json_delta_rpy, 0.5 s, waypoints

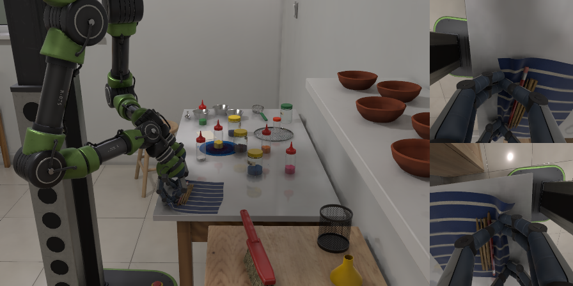R 270 -70 15, 0 0 -100, -100 -2 0, 0, tips 0 -5 143, 12 6 145, -12 6 145. L 261 50 14, 3 0 -100, 100 1 3, 0, tips 0 4 142, 12 -4 144, -12 -4 144. Base. Camera 507 -1347 728, -7 93 -37, 100 7 -1

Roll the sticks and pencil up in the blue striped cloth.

{"right": {"position": {"x": 0.4, "y": -0.7, "z": 2.9}, "rotation": {"roll": -0.3, "pitch": 1.0, "yaw": 0.0}, "thumb": {"thumb_x": 0.0, "thumb_y": 7.3, "thumb_z": -3.1}, "index": {"index_x": 0.0, "index_y": -6.0, "index_z": -2.2}, "middle": {"middle_x": 0.0, "middle_y": -6.9, "middle_z": -2.9}}, "left": {"position": {"x": 1.6, "y": 0.2, "z": 4.0}, "rotation": {"roll": 0.3, "pitch": 1.6, "yaw": 0.0}, "thumb": {"thumb_x": 0.0, "thumb_y": -5.0, "thumb_z": -2.3}, "index": {"index_x": 0.0, "index_y": 4.3, "index_z": -1.7}, "middle": {"middle_x": 0.0, "middle_y": 4.3, "middle_z": -1.7}}, "base": {"forward": 0.0, "left": -0.1, "turn_left": 0.0}}
